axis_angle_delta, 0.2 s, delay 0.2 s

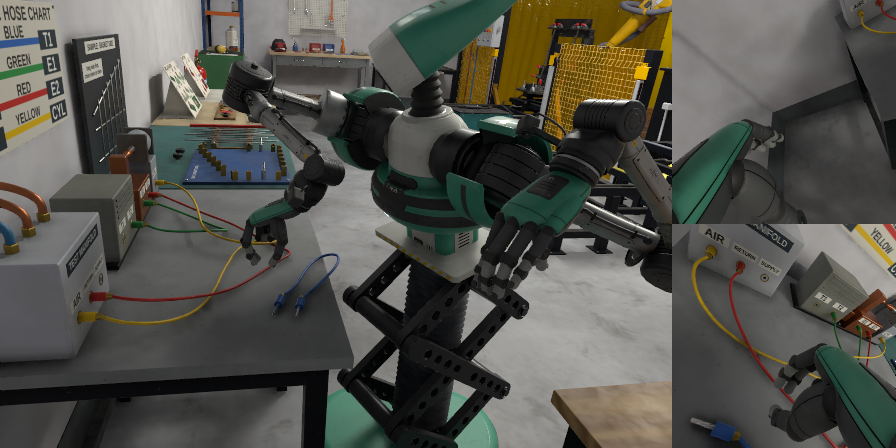R 407 -58 77, 4 0 -100, 68 -73 3, 20, tips 16 30 123, 23 65 125, 6 66 124, -10 40 65, -21 39 59. L 261 402 233, 0 0 -100, -100 0 0, 96, tips 15 12 123, 21 -106 124, 4 -106 125, -13 -107 122, -28 -104 102. Base. Camera 775 761 520, -51 -78 -38, -85 53 5

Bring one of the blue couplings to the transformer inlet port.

right position: -0.4 5.4 -3.0; rotation: -0.15 0.36 0.92 5.3; gripper: 2.4; thumb: 0.0 -0.3 0.1; index: 0.0 0.2 0.1; middle: 0.0 0.0 0.1; ring: 0.0 0.0 0.1; little: 0.0 0.0 0.1
left position: 0.0 0.0 0.0
base: 0.0 0.0 0.0
